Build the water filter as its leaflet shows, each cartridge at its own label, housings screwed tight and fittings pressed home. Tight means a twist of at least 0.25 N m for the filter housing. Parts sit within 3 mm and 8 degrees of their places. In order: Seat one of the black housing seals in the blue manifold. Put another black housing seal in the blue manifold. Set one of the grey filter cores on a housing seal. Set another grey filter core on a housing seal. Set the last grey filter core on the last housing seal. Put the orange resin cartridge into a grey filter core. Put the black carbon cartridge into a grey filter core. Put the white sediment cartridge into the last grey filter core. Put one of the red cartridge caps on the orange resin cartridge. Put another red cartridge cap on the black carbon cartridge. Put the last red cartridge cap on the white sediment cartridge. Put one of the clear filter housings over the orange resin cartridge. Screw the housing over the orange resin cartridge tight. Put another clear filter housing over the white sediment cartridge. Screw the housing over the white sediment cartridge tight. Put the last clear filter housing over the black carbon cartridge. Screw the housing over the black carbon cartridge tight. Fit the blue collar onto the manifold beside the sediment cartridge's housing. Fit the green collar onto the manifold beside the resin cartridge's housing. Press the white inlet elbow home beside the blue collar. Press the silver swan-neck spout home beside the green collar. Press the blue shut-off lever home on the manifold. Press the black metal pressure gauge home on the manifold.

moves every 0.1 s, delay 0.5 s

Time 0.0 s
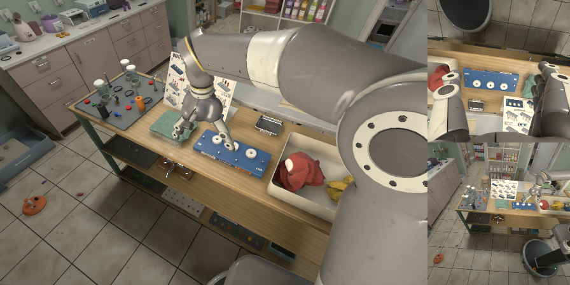C550 R494623358500600500408500540152t500408676i530590678m500590678r470590678e544531277 E524549

hold
E508499
E529497
E558494
E590491
E618489
E639487
E650485
E650485
E640486
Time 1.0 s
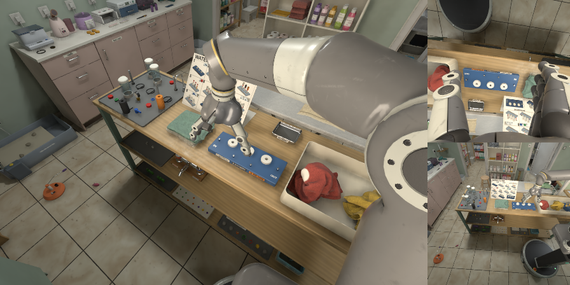C549 R513623358500600500415500553152t500408676i530590678m500590678r470590678e551531269 E532549

E621488
E593491
E559494
hold
hold
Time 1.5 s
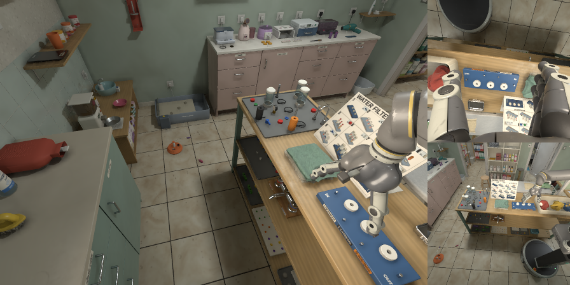C545 R599625313500600500476500597152t500408676i530590678m500590678r470590678e565533223 E576544

hold
hold
hold
hold
hold
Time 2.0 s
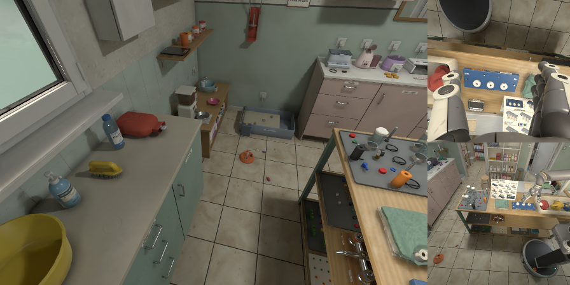C542 R624626268500600500516500599152t500408676i530590678m500590678r470590678e558533199 E599542

E493501
E476504
E452507
E426511
E400514
E377518
E357520
E343523
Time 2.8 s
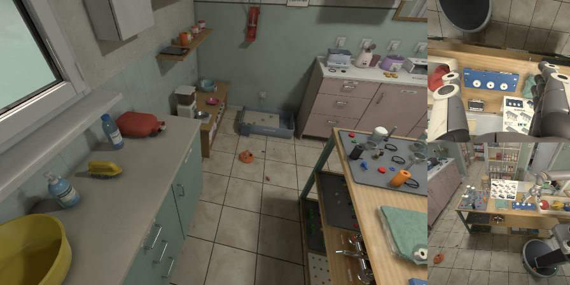C543 R623626270500600500514500599152t500408676i530590678m500590678r470590678e558533200 E598542

E333524
E328525
E329524
E335523
E347522
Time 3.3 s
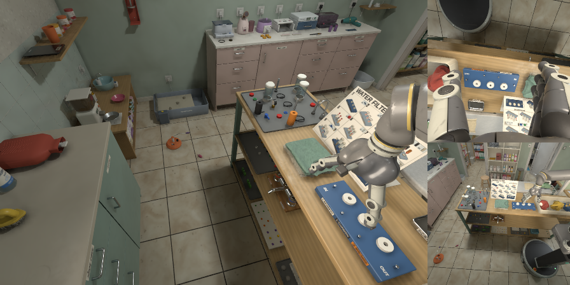C546 R591624322500600500468500595152t500408676i530590678m500590678r470590678e565532229 E571546

E363520
E383517
E407513
E434509
E462505
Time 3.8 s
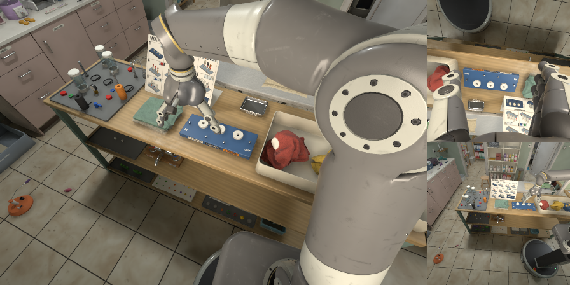C554 R482621358500600500405500532152t500408676i530590678m500590678r470590678e540529281 E518554

hold
hold
hold
hold
hold
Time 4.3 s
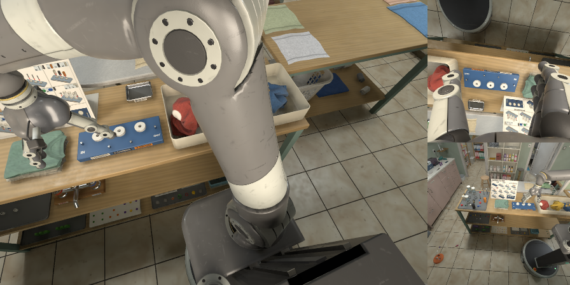C560 R403620316500600500408500462152t500408676i530590678m500590678r470590678e497527295 E478559

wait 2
R500496500e500496500
R500489500e500490500
R500482500e500483500
R501477500e501479500
R501474500e501478499
R500476500e500479499
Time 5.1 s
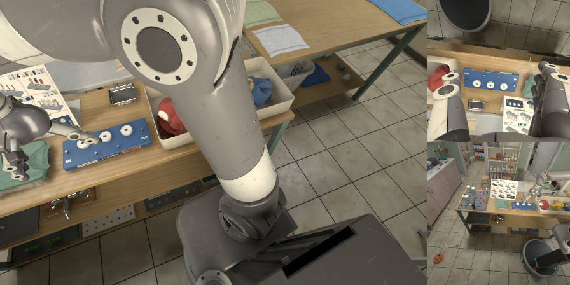C560 R398619310500600500410500456152t500408676i530590678m500590678r470590678e493527295 E474560

R499479500e499480500
R500481500e499480501
R500480501e500480500
R501481501e500480500
R500480500e500480500
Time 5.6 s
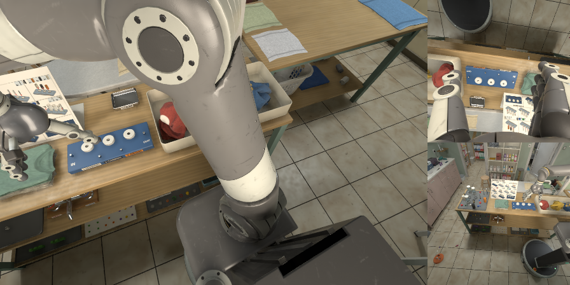C560 R399618310500600500410500456152t500408676i530590678m500590678r470590678e494527295 E474560

R500480500e500480500
R500481500e500480500
R500485500e499480501
R500491500e499486501
hold
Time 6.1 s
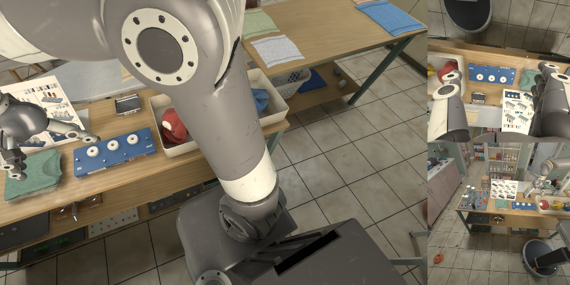C560 R398618310500600500410500456152t500408676i530590678m500590678r470590678e494527295 E474560

R501500500
hold
hold
hold
B500500502
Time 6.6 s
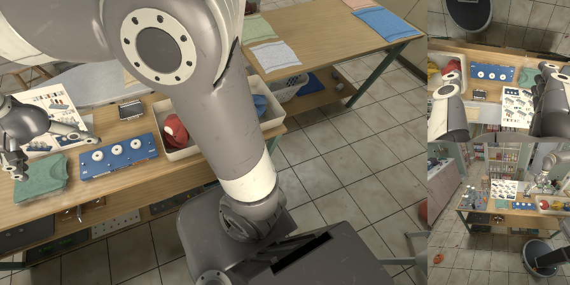C560 R398619310500600500410500456152t500408676i530590678m500590678r470590678e493527295 E474560

B500500506
B500500513
B500500521
R500500499 B500500528
B500500534
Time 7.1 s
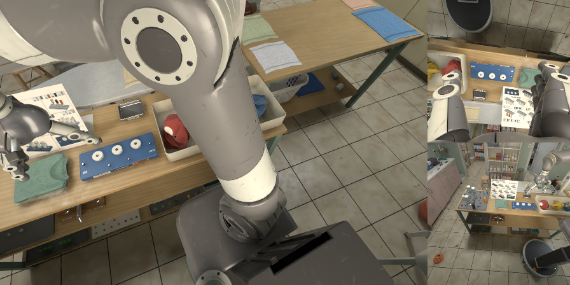C560 R399619310500600500410500456152t500408676i530590678m500590678r470590678e493527295 E474560

R500500499 B500500540
B500500547
R500499499 B500500552
B500500557
B500500562
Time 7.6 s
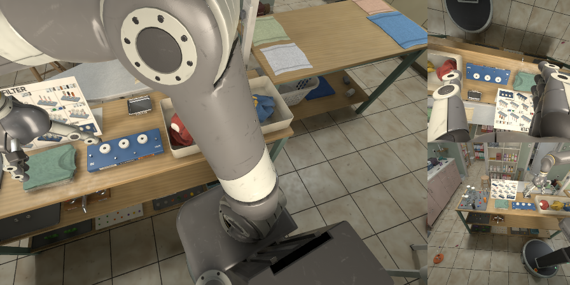C560 R399620310500600500410500456152t500408676i530590678m500590678r470590678e494527296 E474560

R500500500 B500500567
B500500571
B500500574
B500500577
B500500579
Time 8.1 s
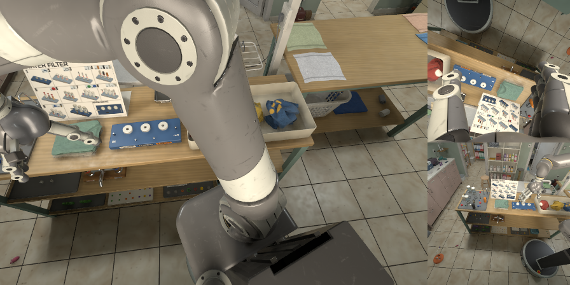C560 R398619309500600500410500456152t500408676i530590678m500590678r470590678e493527295 E474560

R500500499 B500500581
B500500582
B500500583
B500500583
B500500582
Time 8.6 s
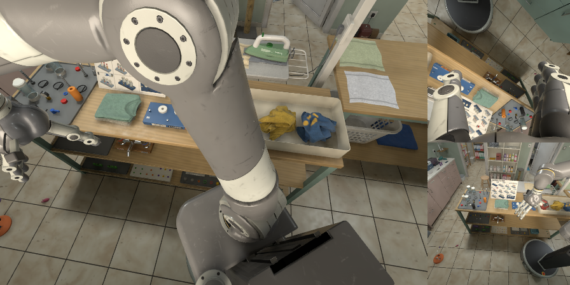C560 R398619309500600500410500456152t500408676i530590678m500590678r470590678e494527296 E474560

B500500581
B500500579
B500500577
B500500574
B500500570
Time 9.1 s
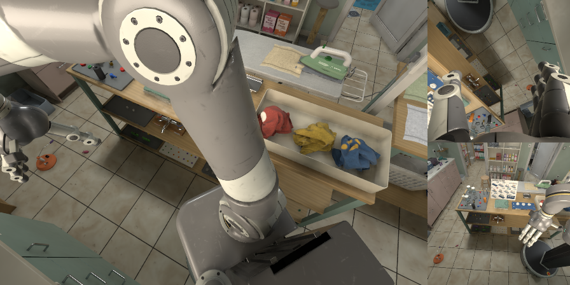C560 R398620309500600500410500456152t500408676i530590678m500590678r470590678e494527296 E474560

R501499501 B500500565
B500500561
B500500556
B500500551
B500500545
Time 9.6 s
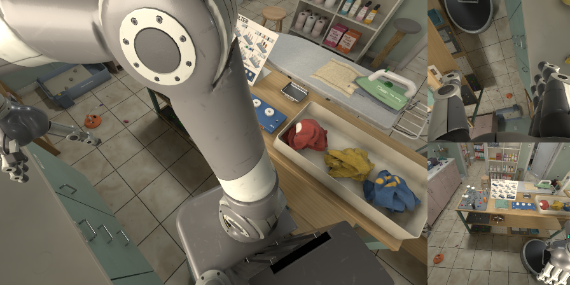C560 R398620309500600500410500456152t500408676i530590678m500590678r470590678e494527296 E474560

B500500539
R500500501 B500500532
B500500525
B500500519
R501500501 B500500512
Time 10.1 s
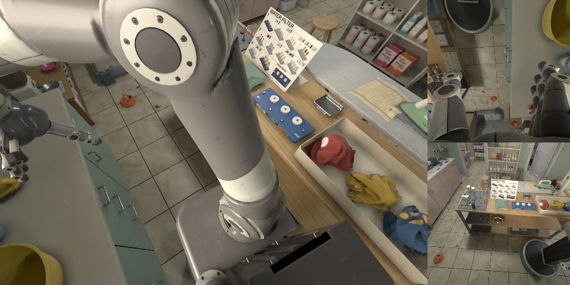C560 R398619309500600500410500456152t500408676i530590678m500590678r470590678e494527296 E474560

R501500501 B500500505
B502500501
B507500500
B514500499
B520500499
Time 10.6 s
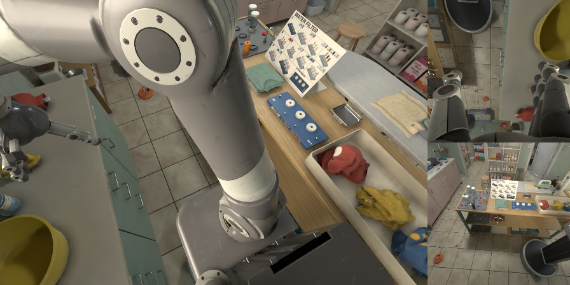C560 R398619310500600500410500456152t500408676i530590678m500590678r470590678e493527295 E474560

B525500500
B530500500
B535500500
B540500500
B545500500
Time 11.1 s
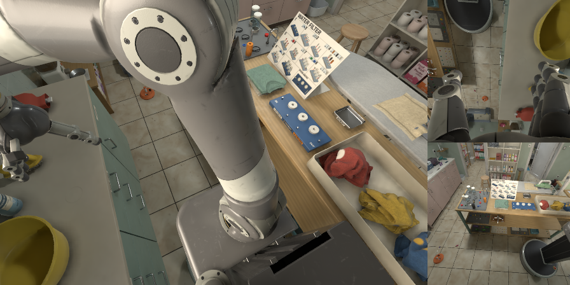C560 R398619310500600500410500456152t500408676i530590678m500590678r470590678e493527296 E474560

B550500500
B554500501
R500500501 B557500501
B561500500
B564500500
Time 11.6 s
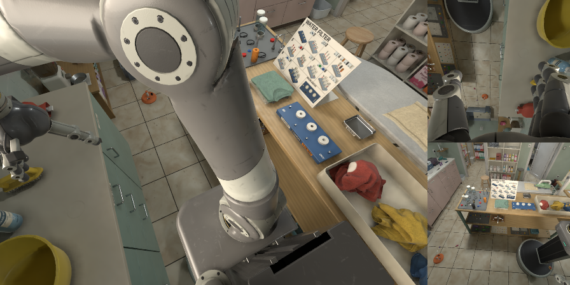C560 R398619310500600500410500456152t500408676i530590678m500590678r470590678e494527293 E474560

B567500501
B569500501
B570500501
B571500500
B572500500
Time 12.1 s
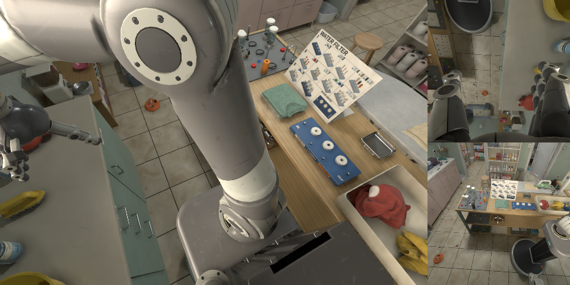C560 R398619310500600500410500456152t500408676i530590678m500590678r470590678e495527292 E474560

B573500501
B573500501
B572500500
B571500500
B569500501
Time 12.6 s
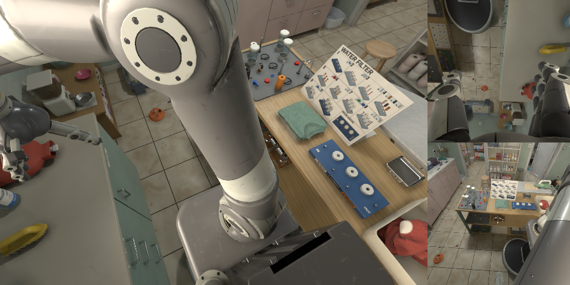C560 R398619310500600500410500456152t500408676i530590678m500590678r470590678e495527292 E474560

B567500501
B565500500
B562500500
B559500501
B555500501
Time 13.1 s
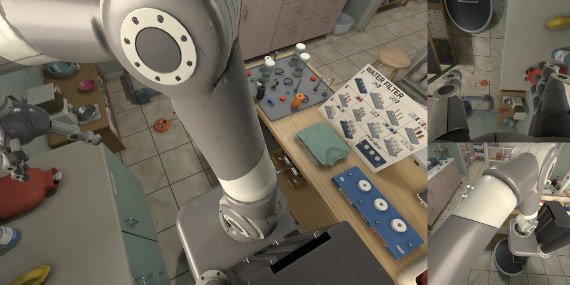C560 R398619310500600500410500456152t500408676i530590678m500590678r470590678e493527295 E474560

B551500500
B546500500
B542500500
B538500500
B532500500
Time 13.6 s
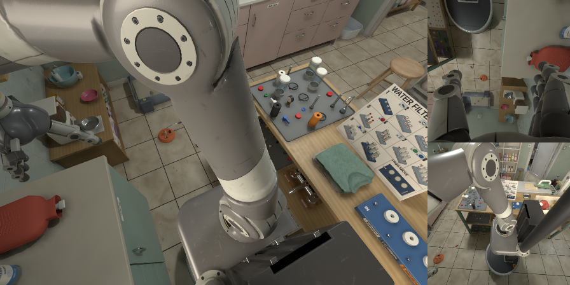C560 R398619310500600500410500456152t500408676i530590678m500590678r470590678e495527292 E474560

B527500500
B521500500
B515500501
B510500500
hold
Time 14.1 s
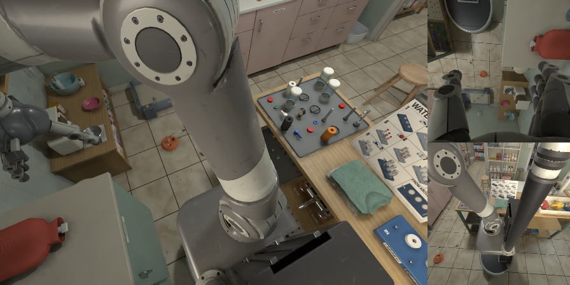C560 R398620310500600500410500456152t500408676i530590678m500590678r470590678e494527293 E474560

hold
hold
hold
hold
hold
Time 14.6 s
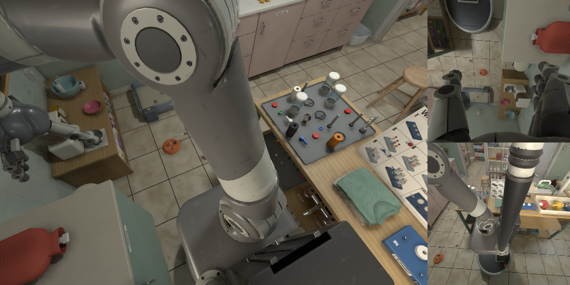C560 R398619310500600500410500456152t500408676i530590678m500590678r470590678e494527295 E474560

B504500500
B509500500
B509500500
B504500499
B502500495
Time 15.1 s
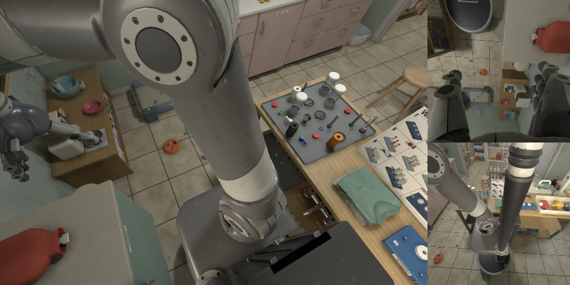C560 R398619310500600500410500456152t500408676i530590678m500590678r470590678e494527295 E474560

B502500488
B503500481
B505500474
B506500467
R501499501 B507500462
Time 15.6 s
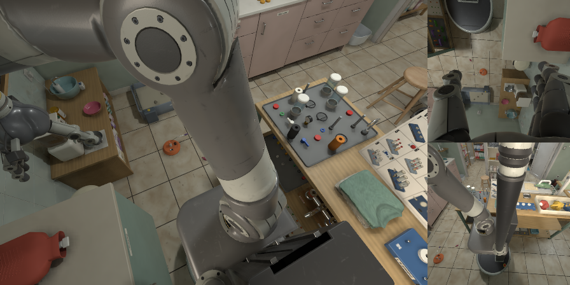C560 R399620310500600500410500456152t500408676i530590678m500590678r470590678e494527295 E474560

B508500456
B510500450
B511499445
B511499440
B512499436
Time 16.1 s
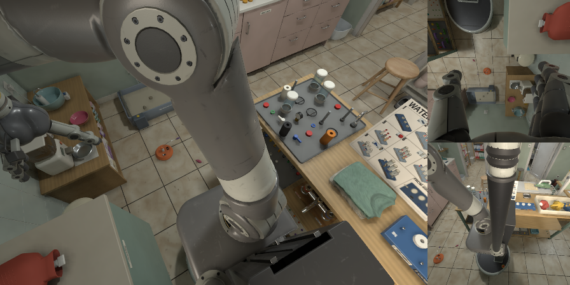C560 R398619310500600500410500456152t500408676i530590678m500590678r470590678e493527294 E474560

R501500500 B513499432
B514499429
B514499425
B515499422
B515499420
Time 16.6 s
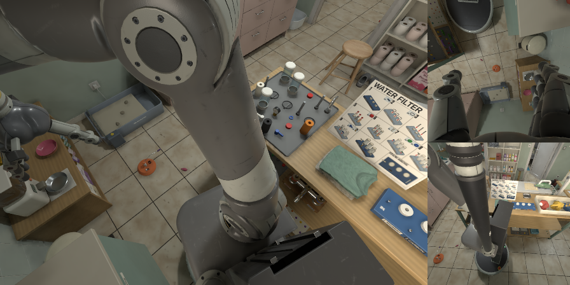C560 R399619310500600500410500456152t500408676i530590678m500590678r470590678e494527295 E474560

R500500501 B515499419
B516499418
B516499417
B516499417
B515498418
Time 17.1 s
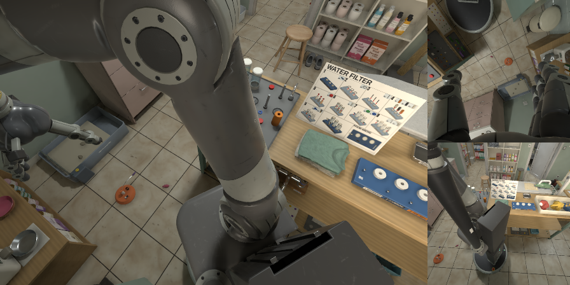C560 R399619310500600500410500456152t500408676i530590678m500590678r470590678e493527293 E474560

B515498419
B515498421
B515499424
B514499427
B513499429
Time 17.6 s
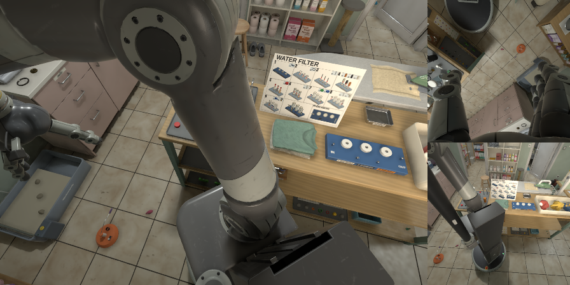C560 R399620310500600500410500456152t500408676i530590678m500590678r470590678e493527293 E474560

B513499432
B512499437
B511499442
B510499446
R501499499 B509499452
